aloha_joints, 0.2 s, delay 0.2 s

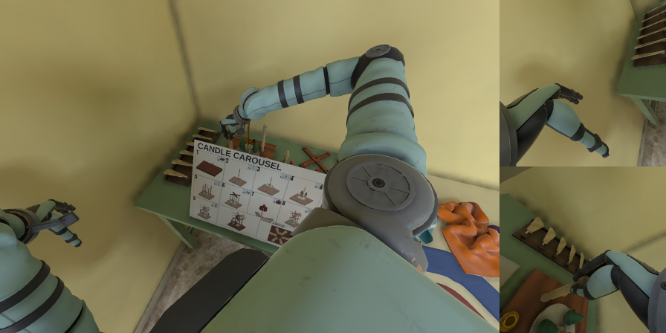R joints 82 87 -98 109 72 -35 52, 502 -336 182, 3 -3 -100, 96 28 2, 6, tips 13 28 105, 20 45 105, 5 48 106. L joints 31 0 -5 128 65 -159 81, 441 154 227, 0 0 -100, -100 0 0, 81, tips 13 10 103, 18 -89 104, 3 -90 105. Torso joints 304. Base. Head -41 49. Camera 85 -53 627, 44 -43 -78, -66 -75 4
[0.533, 0.003, -0.096, 2.230, 1.128, -2.783, 1.415, 1.00, 0.013, 0.010, 0.103, 0.018, -0.089, 0.104, 0.003, -0.090, 0.105, 1.437, 1.511, -1.714, 1.911, 1.262, -0.613, 0.900, 0.07, 0.013, 0.028, 0.105, 0.020, 0.045, 0.105, 0.005, 0.048, 0.106, 0.304, 0.000, 0.000, 0.000, -0.719, 0.850]

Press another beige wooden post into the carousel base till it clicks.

[0.533, 0.003, -0.096, 2.230, 1.128, -2.783, 1.415, 1.00, 0.013, 0.010, 0.103, 0.018, -0.089, 0.104, 0.003, -0.090, 0.105, 1.409, 1.518, -1.701, 1.915, 1.195, -0.580, 0.932, 0.00, 0.013, 0.032, 0.104, 0.020, 0.045, 0.105, 0.005, 0.046, 0.105, 0.304, 0.000, 0.000, 0.000, -0.718, 0.850]
